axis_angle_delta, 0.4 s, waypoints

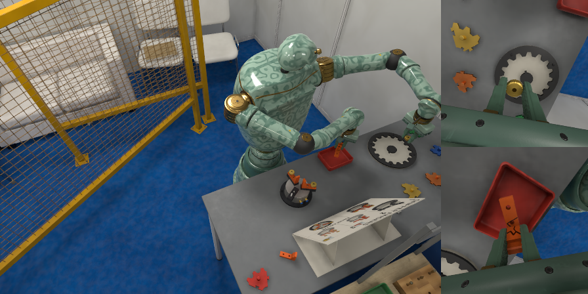R 324 196 939, -1 0 -100, -82 -58 1, 20. L 500 393 1054, 0 0 -100, -99 13 0, 25. Base. Camera 827 -711 2093, -55 28 -79, 50 86 -5

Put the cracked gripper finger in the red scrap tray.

right position: 0.1 -0.3 -0.8; rotation: 0.77 -0.60 -0.22 0.1; gripper: 1.2
left position: 0.0 0.0 0.0; gripper: 1.3
base: 0.0 0.0 0.0
